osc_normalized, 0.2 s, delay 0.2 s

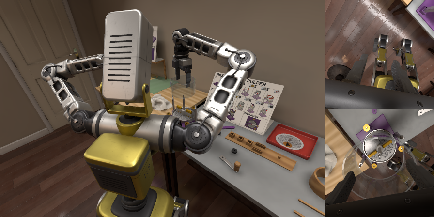R 408 -96 372, 0 0 -100, -78 -63 0, 100. L 246 174 323, 0 0 -100, -4 -100 0, 48. Base. Camera -339 -269 704, 78 31 -54, 31 -95 -10

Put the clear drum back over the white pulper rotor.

[0.003, -0.001, -0.168, 0.000, 0.000, 0.000, -0.87, 0.000, 0.000, 0.000, 0.000, 0.000, 0.000, 0.13, 0.000, 0.000, 0.000]
